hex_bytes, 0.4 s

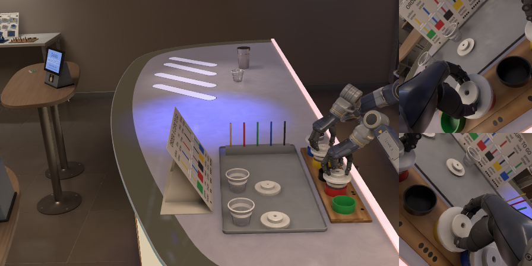R 472 811 1741, -2 100 4, -97 -1 -25, 47, tips 15 13 125, 24 74 125, 6 75 125, -10 43 57, -22 41 52. L 470 812 1518, 0 100 0, 99 0 -16, 47, tips 15 -13 124, 24 -75 125, 7 -75 125, -10 -42 57, -22 -41 52. Base. Camera 917, -2 39 92, 100 4 0

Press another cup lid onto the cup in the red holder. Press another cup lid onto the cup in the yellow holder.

7F98067D68008008007D97F77698078098408067FF84F8118008008008008008007FC7F27E58008008007D78028A680A8077C28078017A680F800800800800800800800800800
